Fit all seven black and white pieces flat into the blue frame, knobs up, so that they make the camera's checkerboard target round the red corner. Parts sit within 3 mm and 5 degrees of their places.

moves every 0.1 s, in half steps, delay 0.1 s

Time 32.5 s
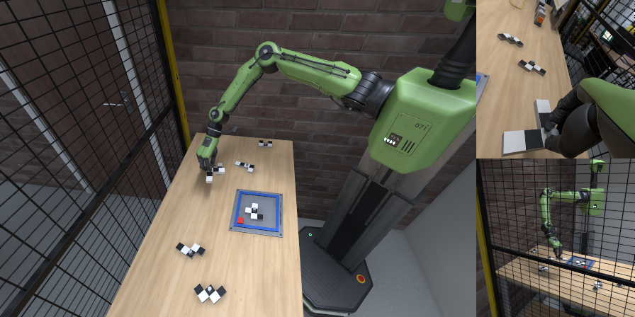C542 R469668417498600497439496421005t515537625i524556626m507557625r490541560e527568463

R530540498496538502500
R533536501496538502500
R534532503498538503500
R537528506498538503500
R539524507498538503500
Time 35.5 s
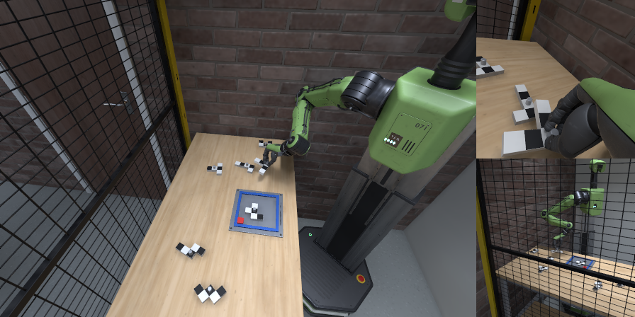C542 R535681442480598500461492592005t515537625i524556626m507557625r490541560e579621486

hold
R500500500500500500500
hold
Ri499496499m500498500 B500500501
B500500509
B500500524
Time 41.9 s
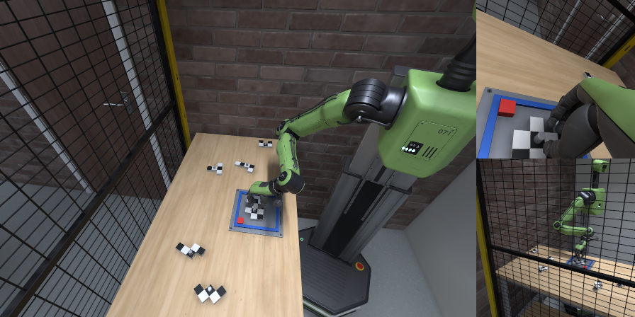C542 R513686380496600499414497552020t515529625i524564626m507565626r490540566e551640439

R439492408498464497500
R441496407499464498500
R439498406499464498500
R442500406499466498500
R444500405499466498500
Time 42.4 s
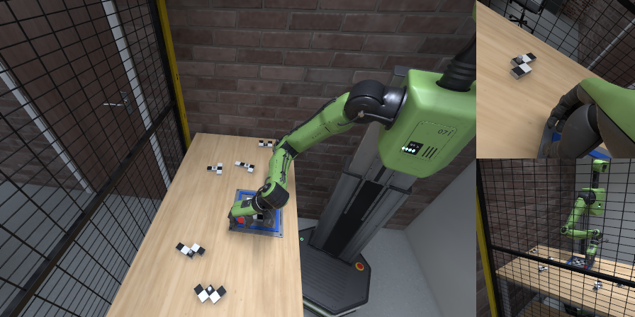C542 R497685355500600498402501521021t515529625i524565626m507566626r490540566e546647419

R446500404500464500500
R447498403500464500500
R450498400500464500500
R453498401499464503500
R454496403499466503500
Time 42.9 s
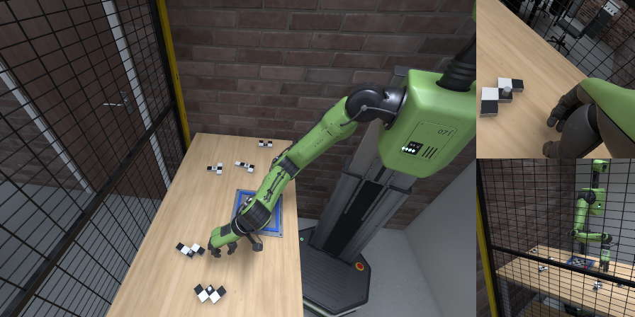C542 R484685329502600499401502489021t515529625i524565626m507566626r490540566e543648394

R458496408501468504500
R469496424501472504500
R481496448502480503500
R491498472
R497500492498498501500
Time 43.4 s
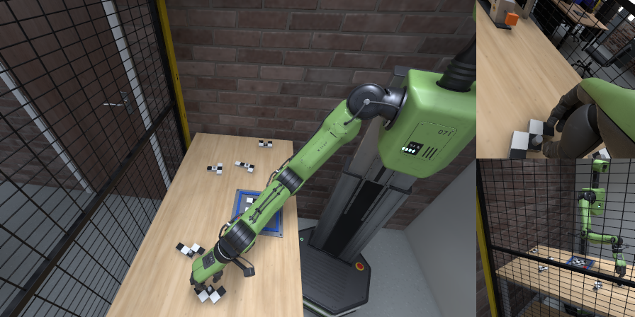C542 R475683309500600501406500465021t515529625i524565626m507566626r490540566e541643377

hold
R501500502
R502502499
R503512501
R505524504500498500500
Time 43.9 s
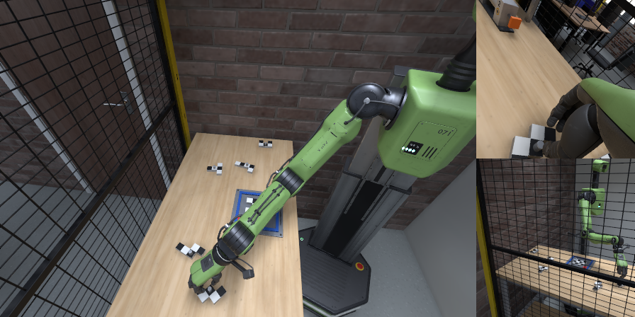C542 R475684308499600500406500465021t515529625i524565626m507566626r490540566e542644377

R503536505500496500500
R501542502t500506500i500494500m500495500
R500536500500498500500t500507500i500493500m500494500
R500524500500498500500t500506500i500493500m500494500
R500512500t500506499i500492499m500494499
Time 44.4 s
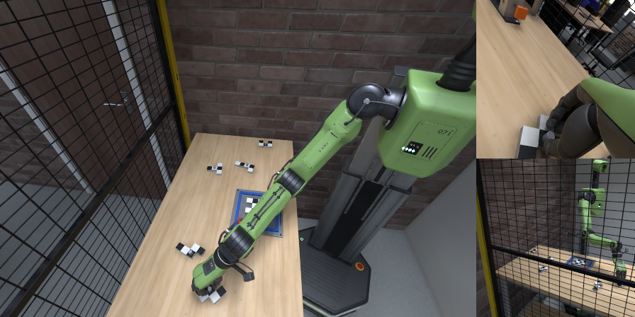C542 R475693309500600500407500462011t515534625i524559626m507561626r490540566e543645378

R500504500t500502499i500492499m500494499
R500502500t500500499i500498499m500495500
Rt501504499i499497499m499499500
Rr500500498
Rm500501499
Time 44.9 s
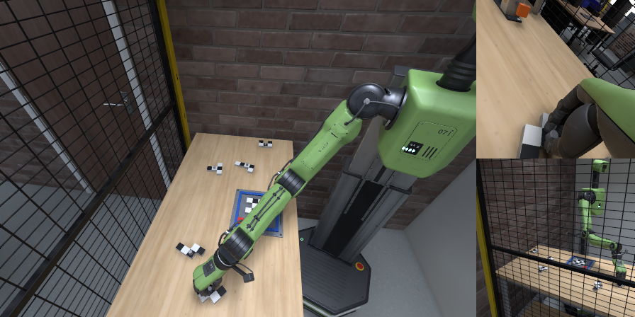C542 R475694309500600500407500462006t515535625i524555626m506556626r490540565e543645378

Rr500500498
hold
R500498500
R500482500
R499462503501502502500
R505448518499508503500
R513448537500516500500
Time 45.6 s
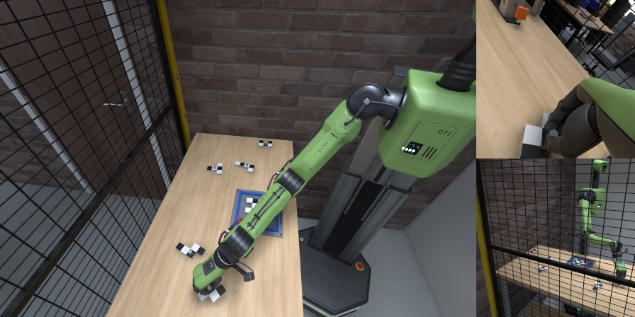C542 R475689310499600500407499463006t515535625i524555626m507557625r490540563e542645380

R524466563499524498500
R534484584499530498500
R541498594499532498500
R542500595499534498500
R543500594500534500500
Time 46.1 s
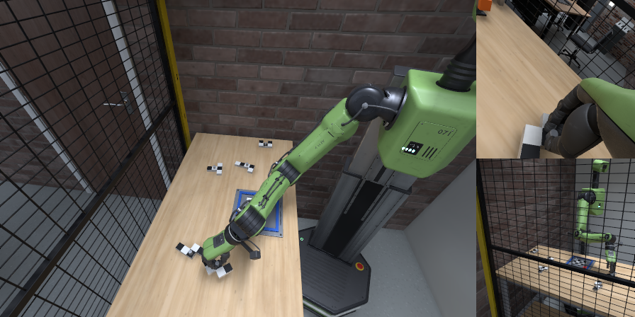C542 R483683330500600499401500487006t515535625i524555626m507557625r490540563e544648400

R544500591500532500500
R547500592498532501500
R548498591499534503500
R551498591499534503500
R552498588501532504500
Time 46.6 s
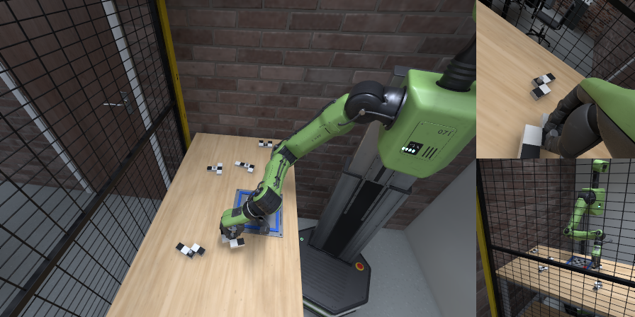C542 R495682354497600498402498518006t515535625i524555626m507557625r490540563e545645423

R552496588501532504500
R548494583499530506500
R538496566501524504500
R527496547501518504500
R513498523501510502500
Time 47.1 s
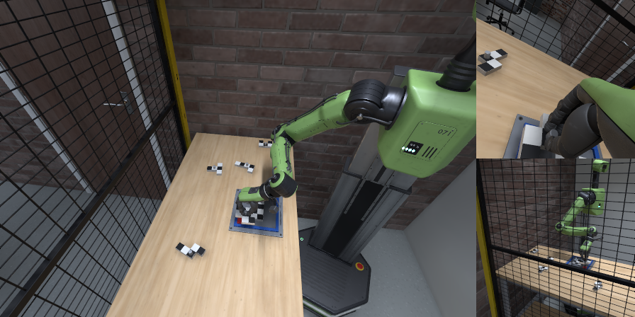C542 R507681375492600498409493542006t515535625i524555626m507557625r490540563e546637440

hold
R500500500
hold
R501502502
R502518503499500498500
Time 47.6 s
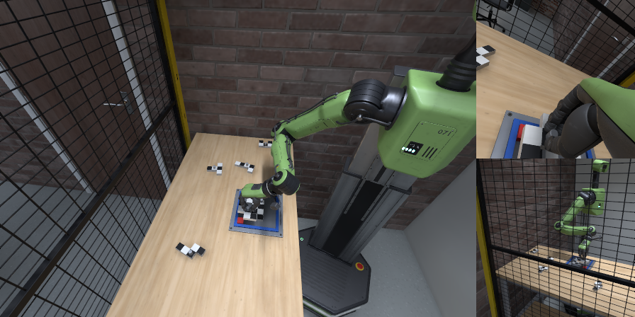C542 R508681377491600499411492544006t515535625i524555626m507557625r490540563e547637440

R503532508498502497500
R502532506498502497500
R501524502498500497500
R502514499
hold
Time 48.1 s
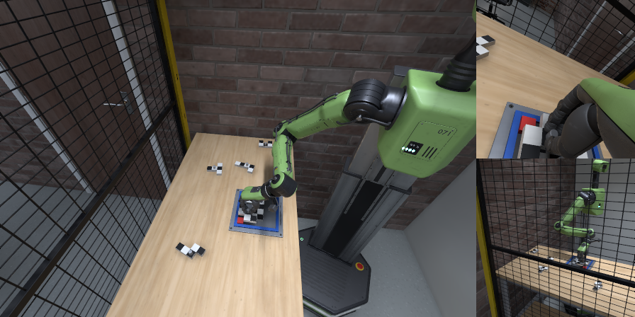C542 R508687378494600497411496545006t515535625i524555626m507557625r490540563e549638441

R500500500
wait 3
R500500500
R499504498
R499510498497500499500
R500514500
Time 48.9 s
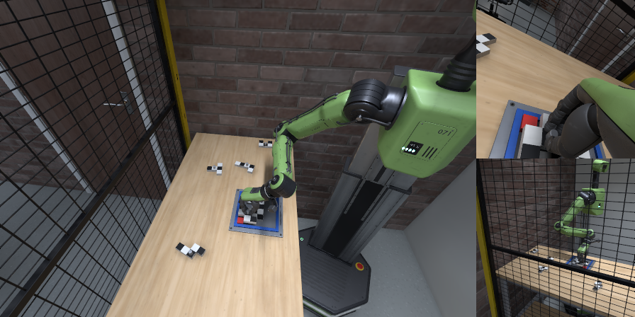C542 R508688378494600497411496545006t515535625i524555626m507557625r490540563e550638441

R501516502499500498500
R500514500
R499510498499500498500
hold
R500502500
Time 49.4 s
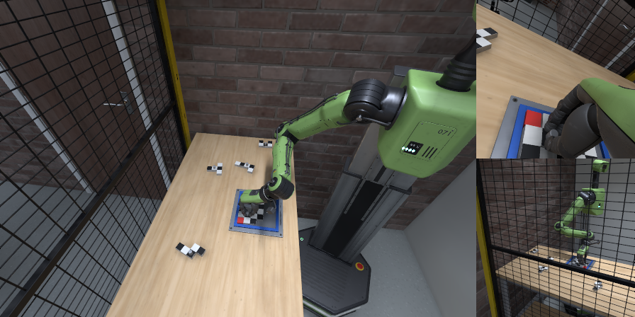C542 R508692378496600496411498545006t515535625i524555626m507557625r490540563e551639441

R501502502
hold
hold
hold
R502498499
Rt500502500
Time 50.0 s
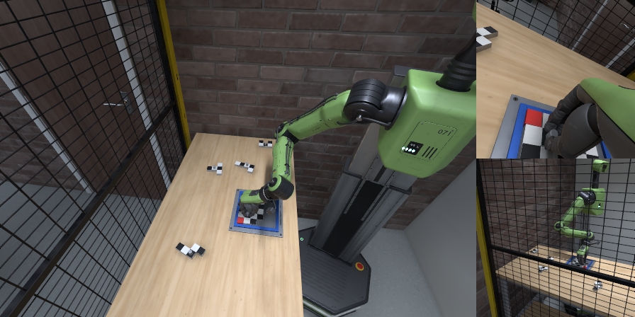C542 R508692378496600496411498545006t515535625i524555626m507557625r490540563e551639441

Rt500501500i500499500
Rt500499500i500501500m500501500
Rt500498500i500502500m500503500
Rt500497500i500504500m500504500
Rt500496500i500504500m500504500
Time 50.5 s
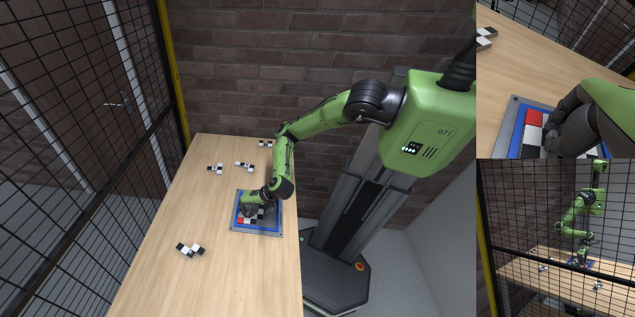C542 R508692378496600496411498545011t514533625i524558626m507560625r490540563e551639441

Rt500498499i500506499m500502500r500500501
R499500498i499503499r500500502
Rt501501500
hold
Rr500500501
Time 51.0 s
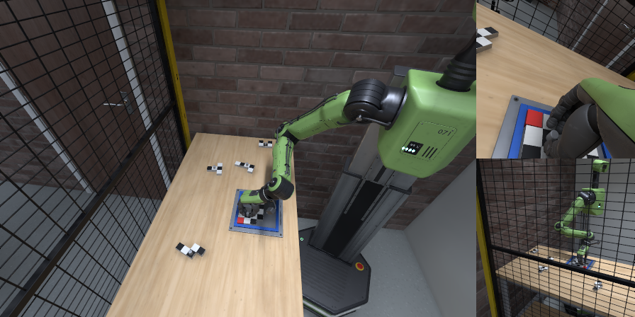C542 R508692378496600496411498545016t515532625i524562625m507562625r490540565e551639441

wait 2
R501496502i500499500
R500484500e500484500
R500466500e500466500
R500452500e500454500
R501444502e496452501
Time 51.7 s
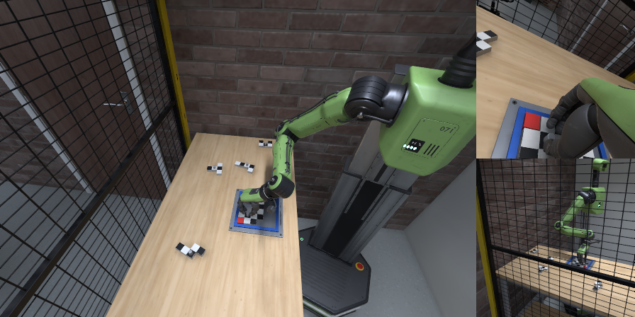C542 R508687378496600496411498545015t515532625i523561625m507562625r490540566e551633441

R500446500e497452499
R500452500e497456499
R500456500e500456500
R500464500e503458501
R500480500e503472501
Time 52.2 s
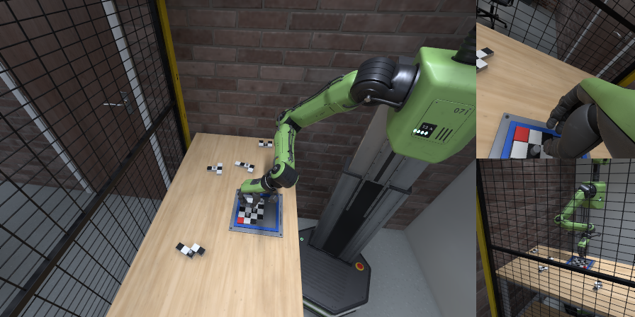C542 R508674378496600496411498545015t515532625i523561625m507562625r490540566e551620441

R500494500
hold
hold
hold
R487508514502494503500t500496500i500504500m500503500
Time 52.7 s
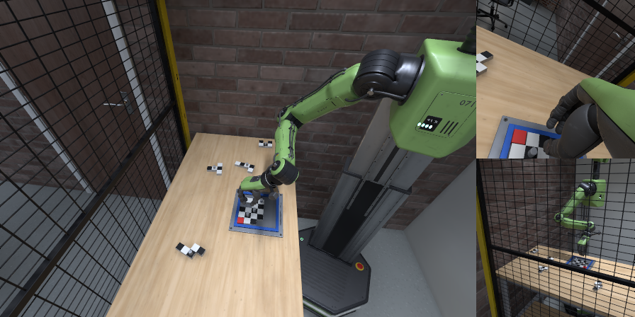C542 R508672378496600496411498545015t515532625i523561625m507562625r490540566e551619441

R471520528503486505500
R453532545503478508500
R441536558504470509500t500499500
R431536569505466507500
R428532572503466505500
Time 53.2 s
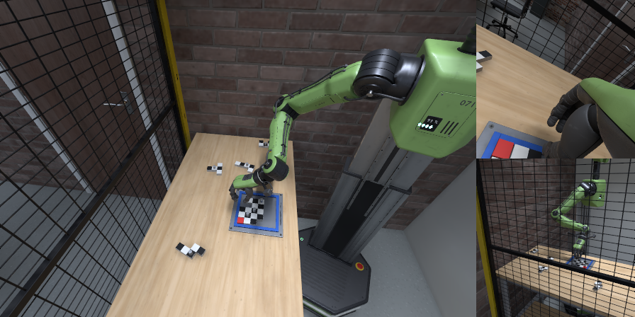C542 R496680389491600498404492527022t515528625i524565625m507565625r490540566e543604451

R425524574504466502500
R423516575504466499500
R423508575504466495500
R426504576504468492500
R434502577505472489500
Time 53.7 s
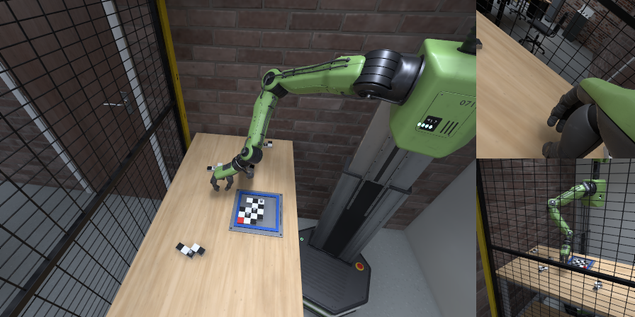C542 R476685409492600499400492495022t515528625i524565625m507565625r490540566e530582452

R448500583504474488500
R461500591501474487500
R475498598500476486500
R492496601498478487500
R504496597499480488500
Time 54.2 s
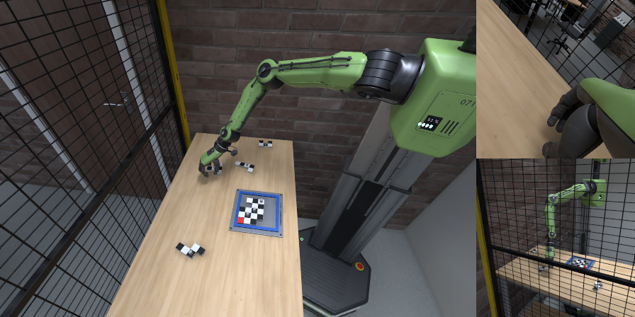C542 R465685434504600500404504471022t515528625i524565625m507565625r490540566e529578452

R510494578499486491500
R510494554498490494500
R507496527
hold
R500500500
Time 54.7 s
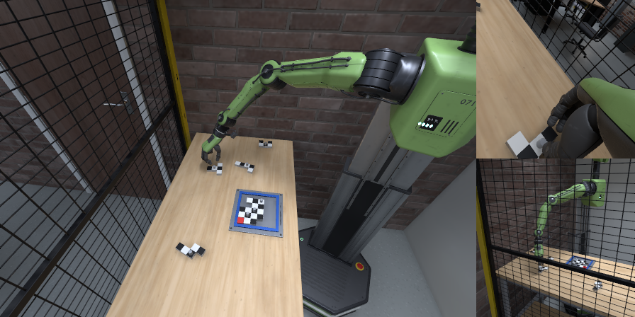C542 R467684449510600499408509462022t515528625i524565625m507565625r490540566e531580454

hold
hold
R502506499501502502500
R502510499499506503500
R502514499501508504500
R502516499503510505500
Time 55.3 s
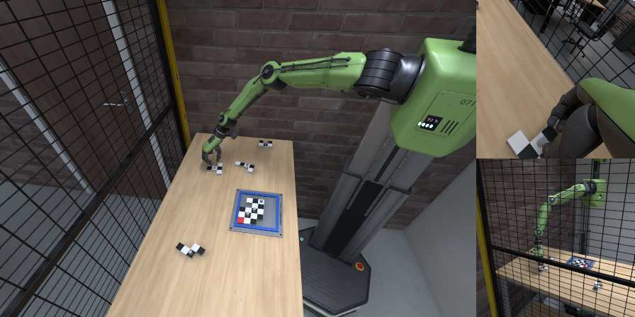C542 R467685449508600499407507465022t515528625i524565625m507565625r490540566e533582455

R502526499501512509500
R500536500501514512500t500505500i500496500m500496500
R501536502500512510500t500506500i500495500m500495500
R502526499500508507500t500506500i500495500m500495500
R500514500t500505500i500494500m500495500
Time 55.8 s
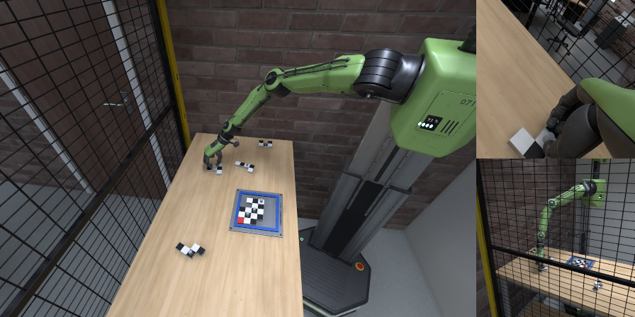C542 R467693449500600500403500475014t515533625i524561626m507561625r490540566e538591455

R500506500t500505500i500495500m500495500
R500502500500500500500t500505500i500494500m500495500
Rt500502499i500498499m500499499
Rt500504498r500500499
Rr500500498
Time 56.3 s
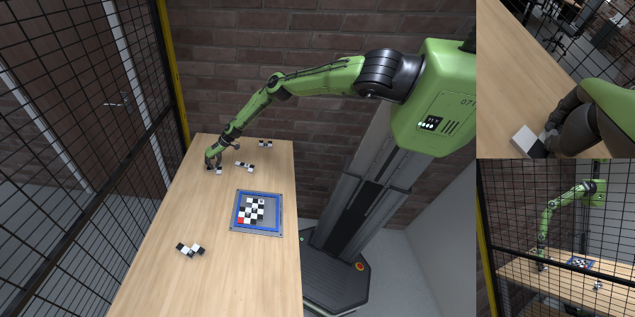C542 R467694449499600500403499476007t515535625i524557626m507557625r490540566e538592455

Rr500500497
Rt500503499
hold
hold
R497482499501500494500
R496464498502500489500
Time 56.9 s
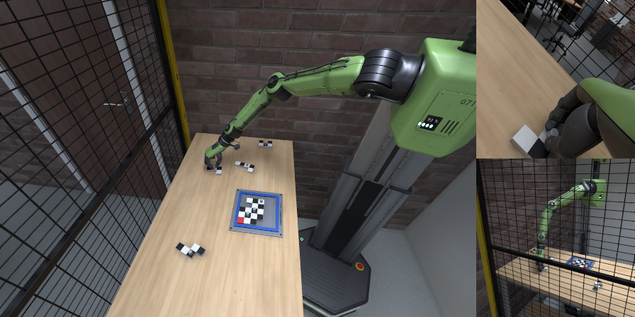C542 R467692449501600500403501476007t515536624i524557625m507558625r490540563e537590455

R495452489503504486500
R495452472504508485500
R496470445504518495500
R502488423504526509500
R516494418503530515500
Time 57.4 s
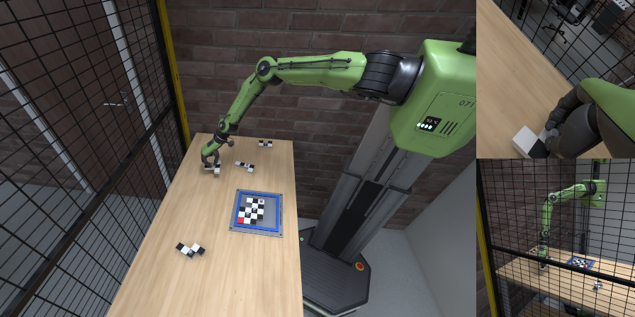C542 R466684436504600503400504491007t515536624i524557625m507558625r490540563e526574450

R532492424501530516500
R549492434499530516500
R567490446496532515500
R584490464496534512500
R599492478495536511500
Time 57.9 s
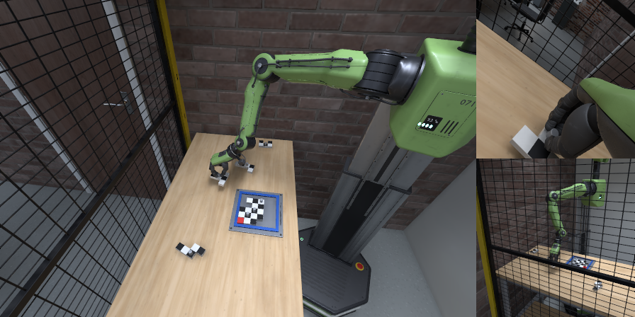C542 R480682422492600501402492518007t515536624i524557625m507558625r490540563e525572449

R604496491495536506500
R604498499493536505500
R598500505494536502500
R593502504494536499500
R589502502494538499500t501503500i499498500m500498500
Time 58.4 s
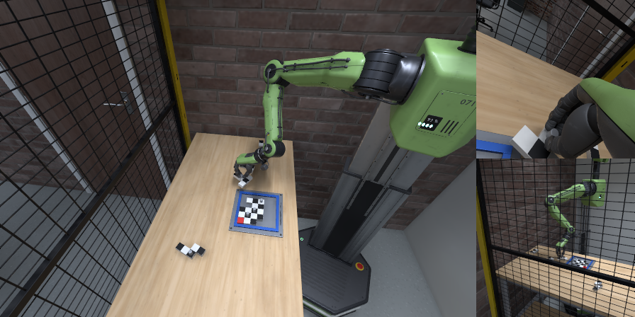C542 R509681422489599499416491554007t515536624i524557625m507558625r490540563e539583460

R585502500496538498500
R581502497496538498500
R577502495496536498500
R573500493498536497500
R570500493498538497500
